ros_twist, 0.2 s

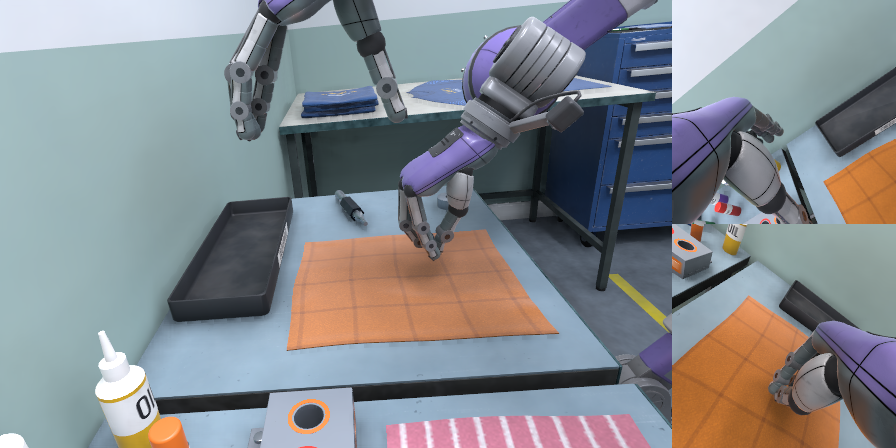R 474 33 847, 0 0 -100, 100 0 0, 0, tips 15 47 123, 24 50 125, 5 51 125, -12 51 121. L 585 136 1031, 0 0 -100, -100 0 0, 96, tips 15 12 123, 21 -106 124, 4 -106 125, -13 -107 122. Base. Camera 564 499 1096, 5 -91 -41, -100 -2 -9

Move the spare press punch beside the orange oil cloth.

right_twist: {linear: {x: 0.000, y: 0.004, z: -0.001}, angular: {x: 0.00, y: 0.00, z: 0.00}}
right_gripper: {position: 0.000}
right_thumb: {thumb_x: 0.000, thumb_y: 0.000, thumb_z: 0.000}
right_index: {index_x: 0.000, index_y: 0.000, index_z: 0.000}
right_middle: {middle_x: 0.000, middle_y: 0.000, middle_z: 0.000}
right_ring: {ring_x: 0.000, ring_y: 0.000, ring_z: 0.000}
left_twist: {linear: {x: 0.000, y: 0.000, z: 0.000}, angular: {x: 0.00, y: 0.00, z: 0.00}}
left_gripper: {position: 0.096}
left_thumb: {thumb_x: 0.000, thumb_y: 0.000, thumb_z: 0.000}
left_index: {index_x: 0.000, index_y: 0.000, index_z: 0.000}
left_middle: {middle_x: 0.000, middle_y: 0.000, middle_z: 0.000}
left_ring: {ring_x: 0.000, ring_y: 0.000, ring_z: 0.000}
cmd_vel: {linear: {x: 0.000, y: 0.000}, angular: {z: 0.00}}
